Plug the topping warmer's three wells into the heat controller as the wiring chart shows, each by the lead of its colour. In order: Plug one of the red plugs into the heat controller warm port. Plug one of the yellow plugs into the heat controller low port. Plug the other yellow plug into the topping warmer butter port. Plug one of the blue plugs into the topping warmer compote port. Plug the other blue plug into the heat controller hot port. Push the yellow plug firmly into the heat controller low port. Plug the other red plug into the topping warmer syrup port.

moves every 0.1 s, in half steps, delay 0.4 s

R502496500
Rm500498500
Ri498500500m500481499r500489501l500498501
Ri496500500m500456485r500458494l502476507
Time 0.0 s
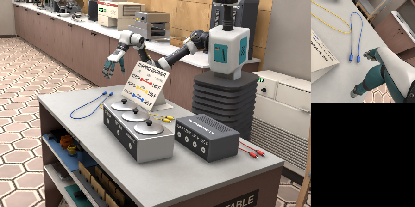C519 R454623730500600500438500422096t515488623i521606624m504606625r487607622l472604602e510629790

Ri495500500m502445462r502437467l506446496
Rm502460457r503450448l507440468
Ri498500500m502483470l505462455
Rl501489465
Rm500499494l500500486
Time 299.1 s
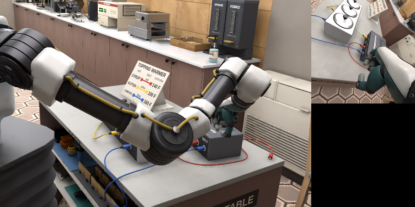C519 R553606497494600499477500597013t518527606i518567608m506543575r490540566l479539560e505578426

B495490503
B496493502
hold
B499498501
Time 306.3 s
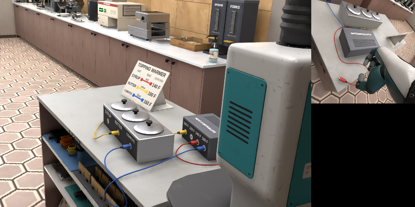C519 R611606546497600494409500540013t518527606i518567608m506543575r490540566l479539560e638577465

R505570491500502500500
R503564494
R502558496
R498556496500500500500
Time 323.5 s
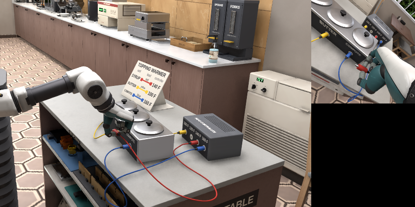C519 R471620520496600506583499556003t518533606i518558607m506545563r490543556l478542551e377584487

B490566497
B491565498
B491562498
B492556498
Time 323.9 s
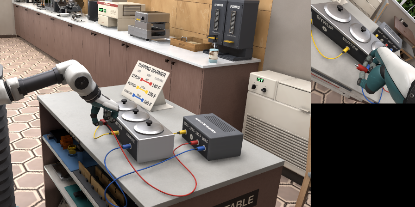C519 R458620542496600506583500555003t518533606i518558607m506545563r490543556l478542551e364584510

B493549498
B494541498
B495533499
B496525499
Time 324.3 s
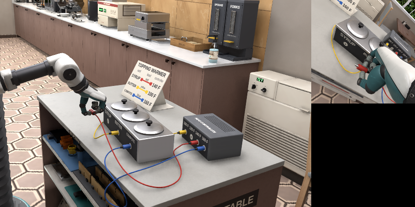C519 R445620565496600506584499555003t518533606i518558607m506545563r490543556l478542551e350584533

B498515500
hold
hold
hold
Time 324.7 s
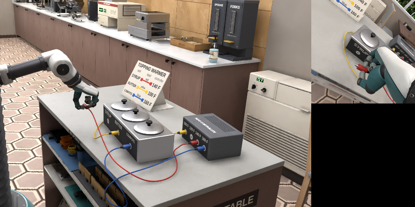C519 R437620578496600507584499555003t518533606i518558607m506545563r490543556l478542551e342584549

hold
hold
R497494506500512500500
R500498504500522500500
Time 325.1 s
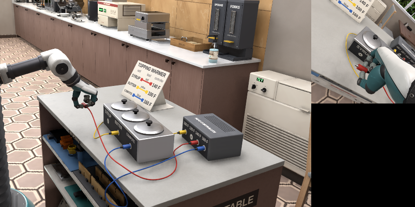C519 R436620580496600507584499554003t518533606i518558607m506545563r490543556l478542551e340584552

R502502502498528500500
R502504504498530500500
R502504504498530500500
R503502506500530500500
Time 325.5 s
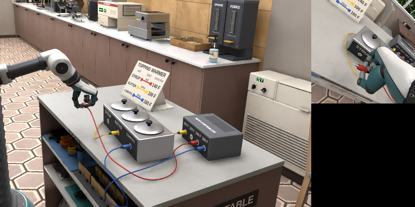C519 R436620581497600507587499550003t518533606i518558607m506545563r490543556l478542551e340584552

R503502506500528498500
R503502506498528498500
R503504506498530500500
R503504508498530500500
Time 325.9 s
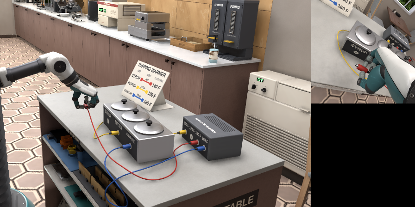C519 R437621581498600507595500532003t518533606i518558607m506545563r490543556l478542551e338588554

R503504508500528500500
R503504508498528500500
R503504506498528500500
R503506508498530500500
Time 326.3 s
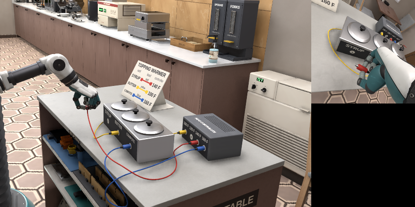C519 R438623582499600507599500511003t518533606i518558607m506545563r490543556l478542551e337593559

R503504506498528500500
R503506508500528500500
R503506506500528500500
R503506508498530500500
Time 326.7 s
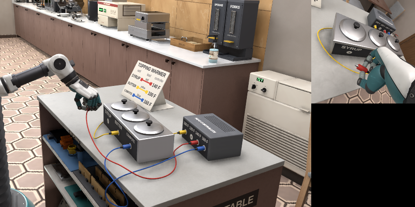C519 R439624583501600506600500491003t518533606i518558607m506545563r490543556l478542551e338599566

R503506508498530500500
R501508508498528500500
R501506508498528500500
R501506508498528500500
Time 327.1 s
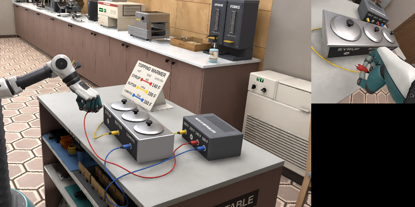C519 R440626584502600506596500471003t518533606i518558607m506545563r490543556l478542551e340603574

R503506510498530500500
R503510510498530500500
R505510510500528500500
R505510510500528500500
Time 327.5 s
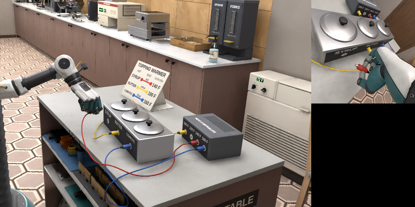C519 R441628585502600505588500452003t518533606i518558607m506545563r490543556l478542551e342606584

R505508510498530500500
R503510510498530500500
R505512510498528500500
R505512510500528500500
